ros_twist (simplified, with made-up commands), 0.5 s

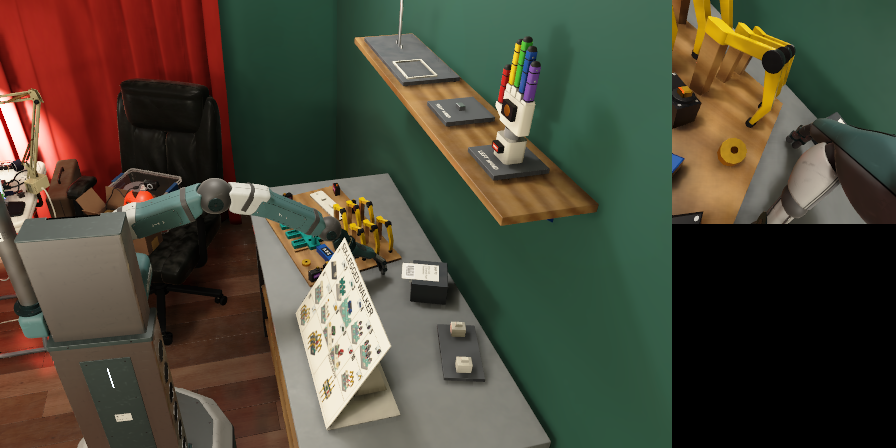R 128 -756 20, -4 -1 -100, 12 -99 1, 96, tips 15 -18 120, 21 112 121, 4 112 122. Base. Camera -1305 -458 1258, 81 -12 -58, -14 -99 0

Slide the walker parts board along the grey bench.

twist: {linear: {x: 0.058, y: 0.022, z: -0.014}, angular: {x: 0.01, y: -0.07, z: 0.00}}
gripper: {position: 0.096}
thumb: {thumb_x: 0.000, thumb_y: 0.000, thumb_z: 0.000}
index: {index_x: 0.000, index_y: 0.000, index_z: 0.000}
middle: {middle_x: 0.000, middle_y: 0.000, middle_z: 0.000}
cmd_vel: {linear: {x: 0.000, y: 0.000}, angular: {z: -0.002}}
